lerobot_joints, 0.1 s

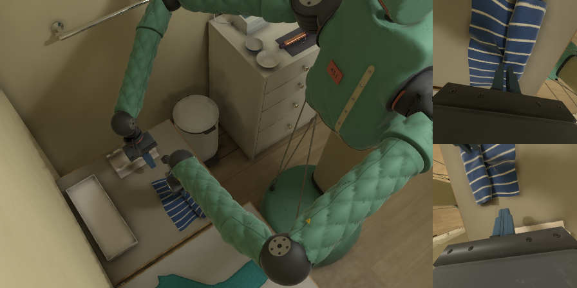R joints 63 60 -87 102 98 -65 -53, 686 -303 859, -16 41 -90, 98 1 -18, 0. L joints 84 11 -115 99 79 -66 2, 638 -146 848, 0 0 -100, -100 0 0, 7. Torso joints 794. Base. Camera 908 455 2224, -29 -44 -85, -84 55 0
{"right_j1.pos": 63.5, "right_j2.pos": 59.6, "right_j3.pos": -87.1, "right_j4.pos": 101.5, "right_j5.pos": 98.4, "right_j6.pos": -65.1, "right_j7.pos": -53.4, "right_grip.pos": 0, "left_j1.pos": 84.3, "left_j2.pos": 10.7, "left_j3.pos": -114.7, "left_j4.pos": 98.8, "left_j5.pos": 79.0, "left_j6.pos": -65.7, "left_j7.pos": 2.1, "left_grip.pos": 7, "t1.pos": 794.1, "forward.pos": 0.0, "left.pos": 0.0, "turn_left.pos": 0.0}

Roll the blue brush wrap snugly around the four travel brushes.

{"right_j1.pos": 63.5, "right_j2.pos": 59.5, "right_j3.pos": -87.1, "right_j4.pos": 101.5, "right_j5.pos": 98.4, "right_j6.pos": -65.1, "right_j7.pos": -53.5, "right_grip.pos": 4, "left_j1.pos": 84.4, "left_j2.pos": 10.9, "left_j3.pos": -114.7, "left_j4.pos": 100.9, "left_j5.pos": 78.2, "left_j6.pos": -66.2, "left_j7.pos": 4.1, "left_grip.pos": 8, "t1.pos": 794.1, "forward.pos": 0.0, "left.pos": 0.1, "turn_left.pos": 0.0}
